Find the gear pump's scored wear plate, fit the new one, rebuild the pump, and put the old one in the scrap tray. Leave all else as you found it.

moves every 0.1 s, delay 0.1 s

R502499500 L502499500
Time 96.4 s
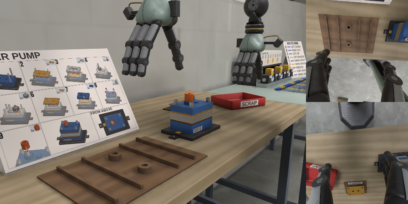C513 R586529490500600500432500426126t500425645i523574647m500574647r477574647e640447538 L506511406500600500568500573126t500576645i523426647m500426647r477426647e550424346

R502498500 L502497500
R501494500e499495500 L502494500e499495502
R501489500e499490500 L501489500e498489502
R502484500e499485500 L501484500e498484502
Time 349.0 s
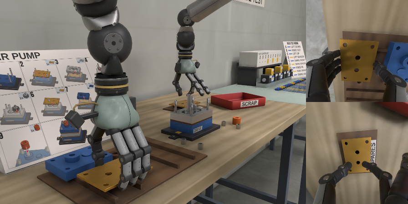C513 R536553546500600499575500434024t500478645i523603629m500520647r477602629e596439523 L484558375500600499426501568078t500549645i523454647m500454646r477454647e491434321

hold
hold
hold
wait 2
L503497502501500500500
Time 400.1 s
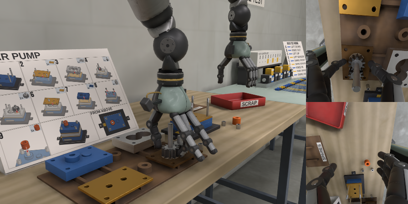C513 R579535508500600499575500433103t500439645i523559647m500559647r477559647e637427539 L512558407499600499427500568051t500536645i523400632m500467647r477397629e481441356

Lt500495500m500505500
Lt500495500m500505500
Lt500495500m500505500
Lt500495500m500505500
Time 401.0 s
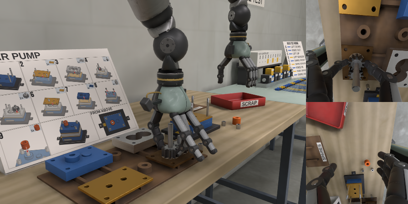C513 R579535508500600499575500433103t500439645i523559647m500559647r477559647e637427539 L512558407500600499427500568032t500526645i523402633m500476646r477398630e481441356

Lt500477490i500505504m500536483r500506505
Lt500474489i500505504m500538481r500506505
Lt500472487i500505504m500541477r500506505
Li500504503r500507505
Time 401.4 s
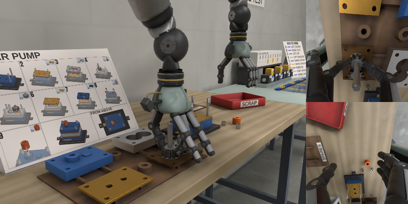C513 R579535508500600499575500433103t500439645i523559647m500559647r477559647e637427539 L512558407500600499427500568029t500524644i523408638m500478646r477406636e481441356

Lt500475489i500503502m500539480
Lt500474489m500540479
L500494498t500473488m500542477r500504502
L499488498i500502501
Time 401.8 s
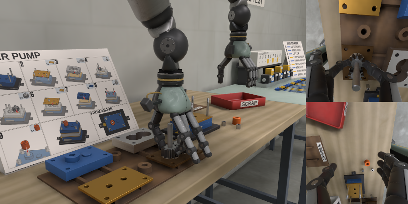C513 R579535508500600499575500433103t500439645i523559647m500559647r477559647e637427539 L512558407500600499427500568029t500524644i523411640m500478646r477412640e481440356

L500479499t500475489m500539479r500504502
L502470500t500480492i500503502m500532485r500505503
L502463503t500477491i500504502m500536482r500505503
L502460507t500474488i500503501m500540478e497478501
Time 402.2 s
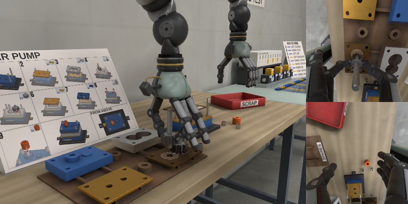C513 R579534508500600499575500433103t500439645i523559647m500559647r477559647e637427539 L511546408499600500427500568029t500524644i523414642m500478646r477417643e480434353

L505462515t500473488m500542477e497478515
L510465526i500503501
L513472536i500505502
L514483542i500505502
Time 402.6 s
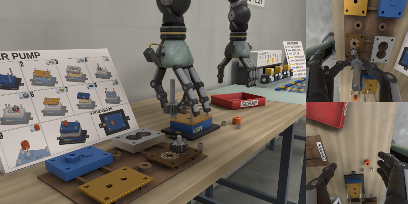C513 R579534508500600499575500433103t500439645i523559647m500559647r477559647e636427539 L515531418499600500427500568028t500524644i523419643m500478646r477419644e479426363

L515492546500499500500
L516497548e507499554
L517499549e511499554
L517498550
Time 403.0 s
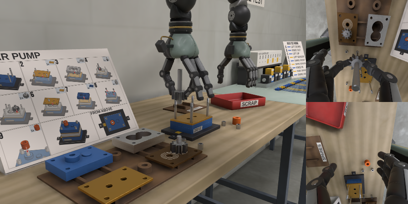C513 R579535508500600499575500433103t500439645i523559647m500559647r477559647e637427539 L521529440499600499426500568028t500524644i523421644m500478646r477419644e482426387

L517499547
L517499542
L514500535
L510502529500499500500
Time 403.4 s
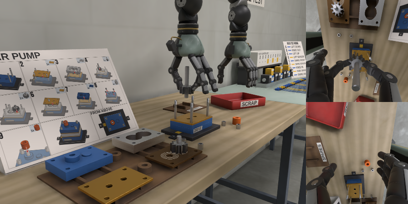C513 R579535508500600499575500433103t500439645i523559647m500559647r477559647e637427539 L528530457499600499426500568028t500524644i523421644m500478646r477419644e488427402

L506507522
L504515514501500500500
L503521507
L502523503
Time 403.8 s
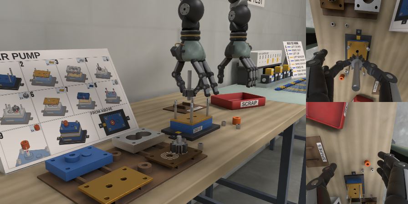C513 R580535508500600499575500433103t500439645i523559647m500559647r477559647e637427539 L530536467500600499426501567028t500524644i523421644m500478646r477419644e494432412

L501520500
L500516498
L500511497
L501507498
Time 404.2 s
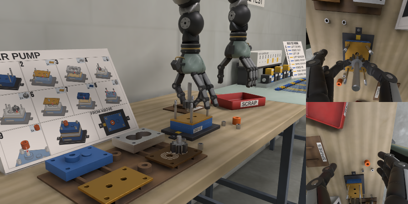C513 R579535508500600499575500433103t500439645i523559647m500559647r477559647e637427539 L531544467500600499426500567028t500524644i523421644m500478646r477419644e495437413

L501504498
L500503498e501499502
hold
hold
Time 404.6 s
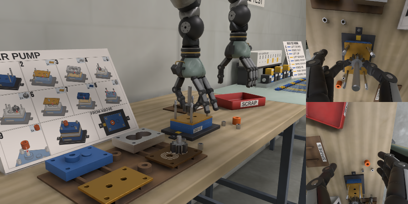C513 R580535508500600499575500433103t500439645i523559647m500559647r477559647e637427539 L531546467499600499426500567028t500524644i523421644m500478646r477419644e495438413

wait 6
L500499498
hold
hold
hold
L501501498499500500500
L501503498498500500500
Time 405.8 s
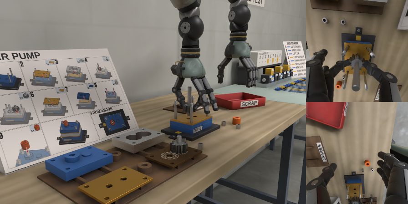C513 R579535508500600499575500433103t500439645i523559647m500559647r477559647e637427539 L531547467500600499426501567028t500524644i523421644m500478646r477419644e496438413

L500505499
L498505499499500500500
L498504498
L499502498
